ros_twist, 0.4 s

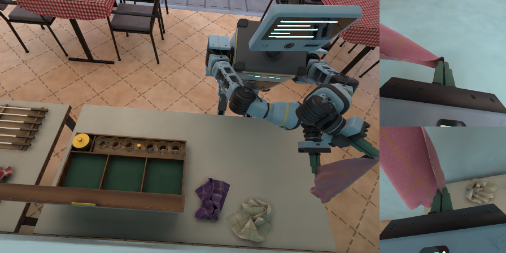R 647 163 253, 92 6 -38, 7 -100 0, 2. L 670 169 506, 53 83 -18, 15 11 98, 2. Base. Camera 928 -393 1022, -50 3 -86, -5 100 6

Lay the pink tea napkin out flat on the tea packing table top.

right_twist: {linear: {x: -0.005, y: -0.049, z: 0.003}, angular: {x: -0.17, y: 0.08, z: 0.15}}
right_gripper: {position: 0.005}
left_twist: {linear: {x: -0.007, y: 0.008, z: -0.011}, angular: {x: -0.08, y: 0.11, z: -0.13}}
left_gripper: {position: 0.000}
cmd_vel: {linear: {x: 0.000, y: 0.000}, angular: {z: 0.000}}
